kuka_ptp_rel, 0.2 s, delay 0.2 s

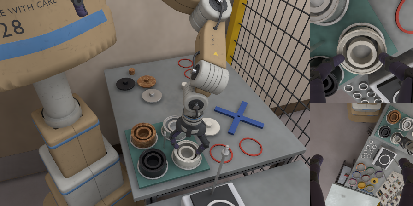R joints 150 -5 -100 83 -84 61 86, 282 -35 586, 0 0 -100, 0 100 0, 126, tips 0 -74 146, 0 74 147. L joints 59 34 -92 81 -65 -22 -14, 352 273 73, 0 0 -100, 84 55 0, 58, tips 0 38 146, 0 -37 147. Torso joints 683. Base. Camera 660 -111 740, -57 45 -69, 63 78 -1

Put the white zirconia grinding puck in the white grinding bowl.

L: PTP_REL {A1 0.44, A2 3.20, A3 0.96, A4 5.11, A5 -1.88, A6 -0.48, A7 3.01}
L: GRIP(42.4)
L: SET_thumb({thumb_x 0.0, thumb_y -4.5, thumb_z -0.9})
L: SET_index({index_x 0.0, index_y 7.1, index_z -1.9})
